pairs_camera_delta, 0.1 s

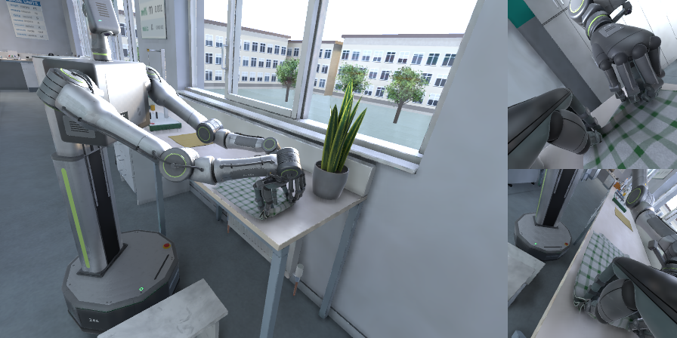R 41 152 892, 6 91 40, -52 -31 79, 0, tips 17 47 148, 26 62 149, 10 62 151, -15 57 145, -32 59 130. L 149 123 979, 12 99 7, -52 0 85, 0, tips 20 -46 149, 26 -62 150, 6 -60 150, -15 -57 145, -32 -60 129. Camera 1380, 9 -91 -41

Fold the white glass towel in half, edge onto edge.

R: position x=+14 y=+5 z=-13 rotation rx=-3.6 ry=+0.8 rz=-2.4 thumb thumb_x=+6 thumb_y=+41 thumb_z=-21 index index_x=-3 index_y=-22 index_z=-10 middle middle_x=-4 middle_y=-16 middle_z=-9 ring ring_x=+0 ring_y=+1 ring_z=+0 little little_x=-1 little_y=+0 little_z=+0 | L: position x=+15 y=+6 z=-11 rotation rx=-3.7 ry=+0.6 rz=-2.7 grip=+1 thumb thumb_x=+4 thumb_y=-43 thumb_z=-22 index index_x=-4 index_y=+26 index_z=-12 middle middle_x=-1 middle_y=+13 middle_z=-8 little little_x=+0 little_y=+0 little_z=+0
